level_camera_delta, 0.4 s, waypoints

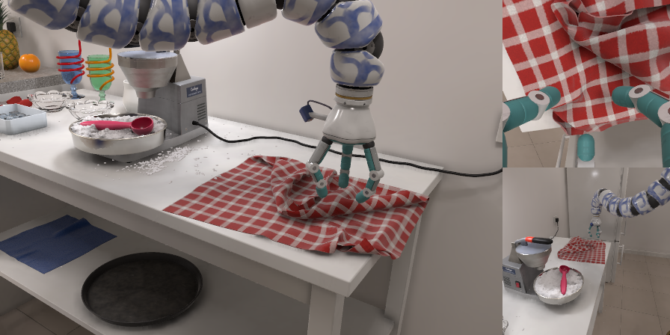R 169 320 741, -1 100 0, 96 1 28, 56, tips 0 -36 147, 31 18 147, -31 18 146. Camera 406, 1 36 93, 100 -3 0

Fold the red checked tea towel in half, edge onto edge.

R498499502500498500504t500496500i503502500m497502500
